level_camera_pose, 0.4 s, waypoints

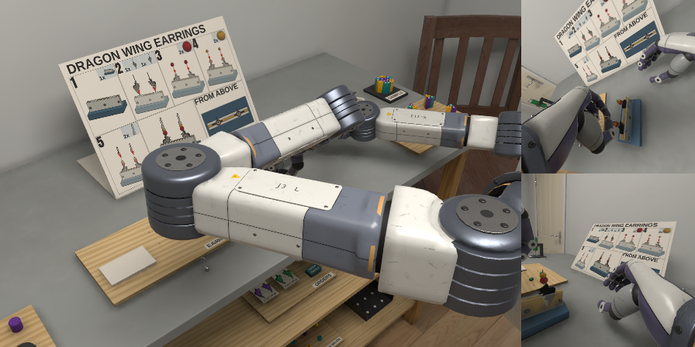R 22 661 963, -70 64 -32, -71 -56 43, 30, tips 15 25 124, 21 69 125, 4 69 125, -12 70 122, -27 72 109. L 31 611 802, -7 100 4, 86 8 -50, 0, tips 17 -36 106, 19 -53 108, 7 -45 63, -10 -43 56, -22 -42 51. Base. Camera 715, 0 60 80, 100 0 0
R506665491430564468429444543030t500500500i500500500m500500500r500500500l500500500 L508653450493600504586508450000t500500500i500500500m500500500r500500500l500500500 B500500500

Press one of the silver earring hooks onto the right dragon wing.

R506665491430564468429444543029t500499500m500501500r500501500 Lt500495498i501503497r501501500l501501500
